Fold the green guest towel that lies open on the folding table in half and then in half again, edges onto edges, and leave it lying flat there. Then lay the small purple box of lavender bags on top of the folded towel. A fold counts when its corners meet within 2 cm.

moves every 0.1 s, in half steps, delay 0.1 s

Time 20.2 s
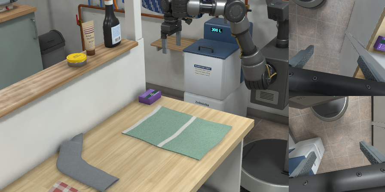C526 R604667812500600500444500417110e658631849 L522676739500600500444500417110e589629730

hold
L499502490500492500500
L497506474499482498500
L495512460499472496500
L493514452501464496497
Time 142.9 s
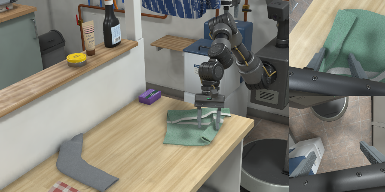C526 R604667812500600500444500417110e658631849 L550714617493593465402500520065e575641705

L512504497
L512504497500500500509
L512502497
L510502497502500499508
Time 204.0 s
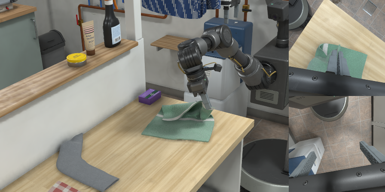C526 R604667812500600500444500417110e658631849 L551697623534594492478500402003e568653693

L488524456500506500500
L489522459
L493514475
hold
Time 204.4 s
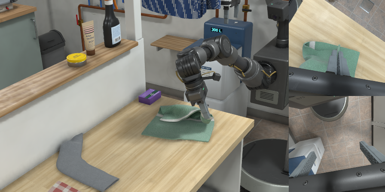C526 R604667812500600500444500417110e658631849 L548702614534594492475500403003e566660685

L501498502499502502500
hold
hold
hold
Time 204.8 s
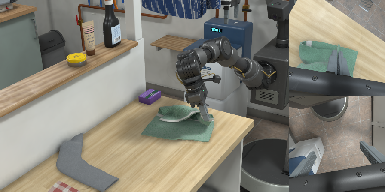C526 R604667812500600500444500417110e658631849 L548702614532594491474499403003e567659685

hold
hold
hold
L496506486498500499500
L493512475495500497500
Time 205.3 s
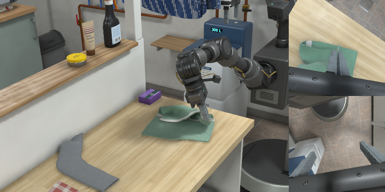C526 R604667812500600500444500417110e658631849 L548702614532594491474499403003e567659685

L494518469495500497500
L494516469495500497500
L494514471493500498500
L492516471
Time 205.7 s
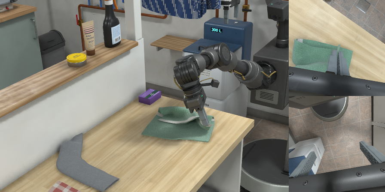C526 R604667811500600500444500417110e658631849 L547705608534593488475497403003e565665681

L492516471496500499500
L494518469496500501500
L494516469494500502500
L495516472494500502500
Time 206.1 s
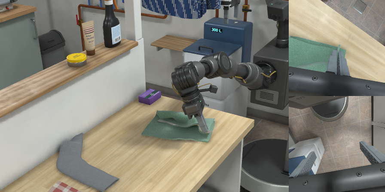C526 R604667812500600500444500417110e658631849 L545708602535592485475494403003e564673675

L496510485
hold
hold
hold
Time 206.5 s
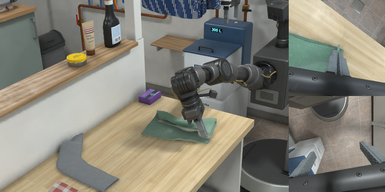C526 R604667812500600500444500417110e658631849 L545711598535592483475492404003e565678671

hold
hold
L499500496500500500513
L498500492500500500527
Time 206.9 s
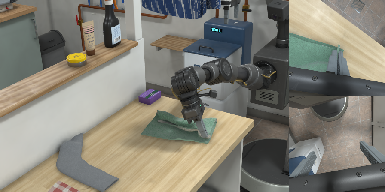C526 R604667812500600500444500417110e658631849 L544711598535592483475492404003e565678671

L499500488
L499500488e514518482
Le510508491
L499498498
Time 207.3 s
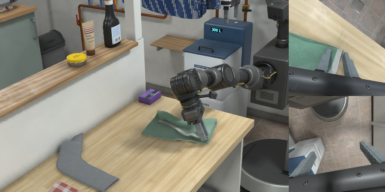C526 R604667811500600500444500417110e658631849 L544711596535592483475492404030e567682667

hold
hold
hold
hold
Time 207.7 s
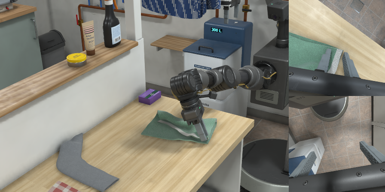C526 R604667812500600500444500417110e658631849 L544711596535592483475492404030e567684666

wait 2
L497478503493502506500
L492454508486502510504
L478434525486504516500
L462438537489506522504
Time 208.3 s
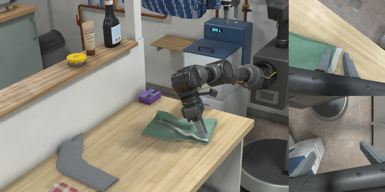C526 R604667811500600500444500417110e658631849 L543705597530593477475485404034e566673673

L445456550496508524500
L433472560502510524503
L429480565507512525500
L429482567509512526503
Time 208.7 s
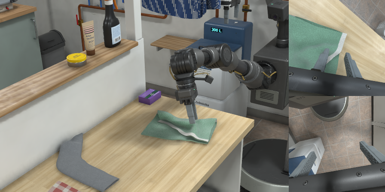C526 R604667812500600500444500417110e658631849 L531697607513596474472479406039e566661683

L429486567512512528500
L433492566516510527503
L438498560518508528500
L441504557521506530503
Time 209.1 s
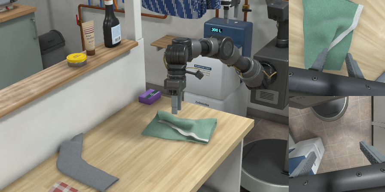C526 R604667812500600500444500417110e658631849 L518694619495598481469480407045e568656687

L444504555520506528500e516496489
L448504552519506526500e499512488
L456504543516504522500e491518488
L468504534513502517500e492514492
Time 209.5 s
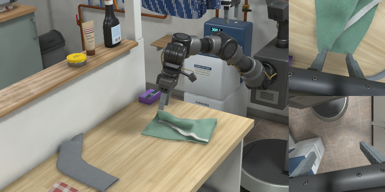C526 R604667812500600500444500417110e658631849 L506695631475597495468486406048e571655685

L484502519
L496498507503502503503
hold
L500500500500500500500
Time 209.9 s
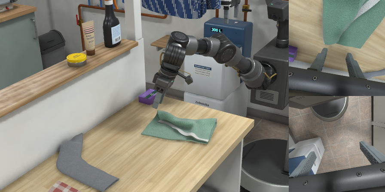C526 R604667812500600500444500417110e658631849 L501696635467594501468489406048e570657684

hold
L500500500
hold
hold
L502510493498510492507
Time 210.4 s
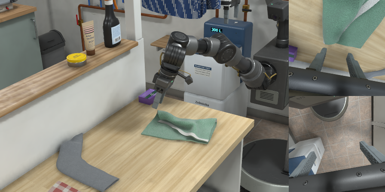C526 R604667812500600500444500417110e658631849 L501696635467594501468489406051e570657684

L505518488498522484513
L504524484496528478500
L506524484497526480514
L508526490498522484500
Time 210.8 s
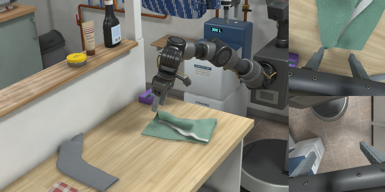C526 R603667812500600500444500417110e658631849 L502699633479598503453492412069e563665683

L509526495497516488500
L507530502498508494500
L508530508
L510526514
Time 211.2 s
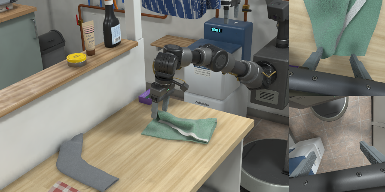C526 R603667812500600500444500417110e658631849 L504706632486599503445495417069e563665683

L513522517500500500504
L513522519
L513522517
L509514512
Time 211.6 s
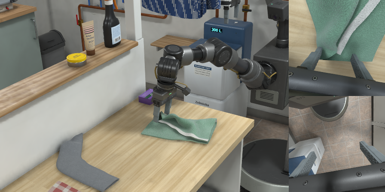C526 R604667812500600500444500417110e658631849 L506711635486599503445495417072e568659684

L504504505
hold
hold
hold
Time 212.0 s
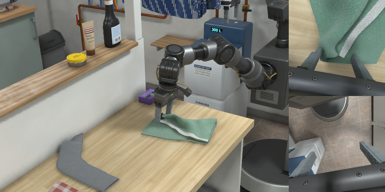C526 R604667812500600500444500417110e658631849 L507712636486599503444495417072e569658684

L500500500498500501500
hold
hold
hold
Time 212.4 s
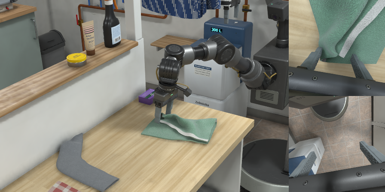C526 R604667812500600500444500417110e658631849 L507712636486599503444494417072e569658684

L503502503499500502488e503500497
L505502509499500502474e505498496
L508500512497500503500e503502495
L510500514497500503474e495508495
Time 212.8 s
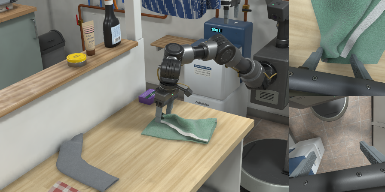C526 R604667812500600500444500417110e658631849 L507712638484599502445493417062e570658684

L509504510501500498500
L504504507509500494500
L501506504512500491500
L501506502514500490500
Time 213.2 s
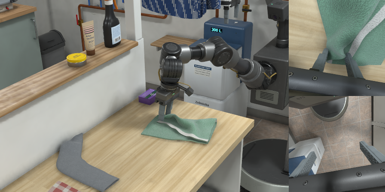C526 R604667812500600500444500417110e658631849 L509713640487599506444497417043e565661685

L502506499511500493500
hold
L502502499502500499500
hold
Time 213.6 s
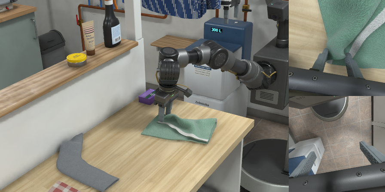C526 R604667812500600500444500417110e658631849 L509713640490599510444503417043e562664685

hold
L498500499509498494500
L498498499520498488495
L495498497523500485500
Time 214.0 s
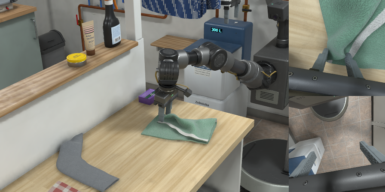C526 R604666812500600500444500417110e658631849 L509712640493599514445508417043e561666685

L497498497521500486490
L501500496512500491500e494550469
L500502494
L497502497494500508500e507472511
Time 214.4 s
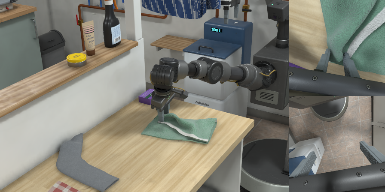C526 R604667812500600500444500417110e658631849 L508712639501597525446522419033e557680679

L498506499485500512500
L500506500481500513500
L500508500480500512500
L502506499488500508500
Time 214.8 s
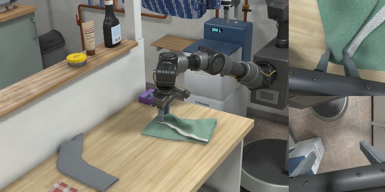C526 R604667812500600500444500417110e658631849 L508713638492599514445507417033e560668684

hold
L500504500498500501500
hold
hold
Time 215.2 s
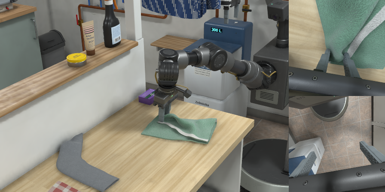C526 R604667812500600500444500417110e658631849 L508713639490599511445504417033e561666685

hold
L500506500
L499506498498500501505
hold
L496506495500500500510
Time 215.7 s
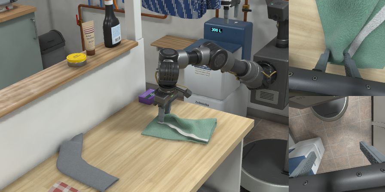C526 R604667812500600500444500417110e658631849 L508713639490599510445503417038e562665685

L494504493
L493504489500500500509
L493504489
L493504489500500500509
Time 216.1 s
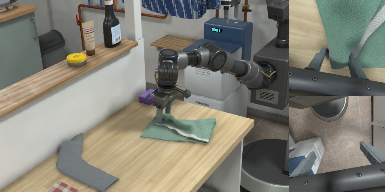C526 R604667812500600500444500417110e658631849 L507713637490599510445502417055e561667684

L493504489
L493504489500500500509
L494506491
L494506491
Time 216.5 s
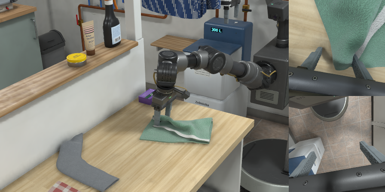C526 R604667812500600500444500417110e658631849 L506713635490599509445502417072e559670683

hold
L497504497
hold
hold
hold
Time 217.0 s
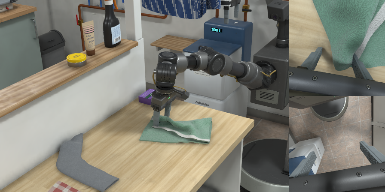C526 R604667812500600500444500417110e658631849 L505713635490599509445502417072e559671683

L504502507503500497500
L508502514506500492500
L510502522
L511502526502500493500
L514504529500502494500
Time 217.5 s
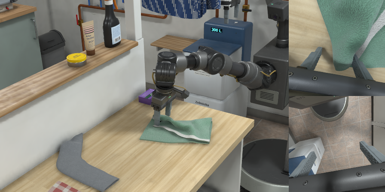C526 R604667812500600500444500417110e658631849 L507713637492599510445505417073e559669684

L514504529498502492500
L514504529498500494500
L514504527498500494500
L513504525500500494500
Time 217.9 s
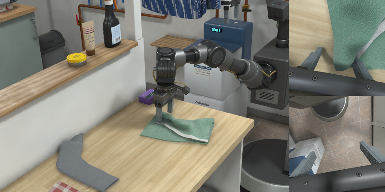C526 R604667812500600500444500417110e658631849 L510713643496600508445505417073e561662689

L513504524500500494500
L509504518
L507504517501500496500
hold
